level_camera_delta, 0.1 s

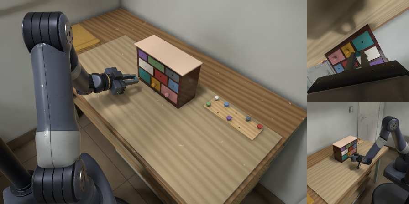R -76 658 774, 80 31 52, -46 -24 86, 17. Base. Camera 747, 1 72 69, 100 -1 0

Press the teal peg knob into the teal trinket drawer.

R507521522480478489483 B500500500
